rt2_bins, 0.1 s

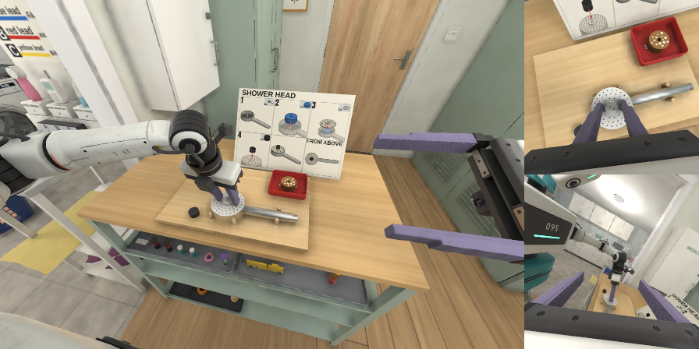R 380 -88 296, -7 100 -7, 94 9 34, 128. L 471 228 65, 30 -1 -96, -3 -100 0, 44. Camera 151 25 462, 73 22 -64, 29 -96 0

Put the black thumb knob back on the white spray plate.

0 128 128 128 128 128 128 0 128 129 136 128 128 132 168
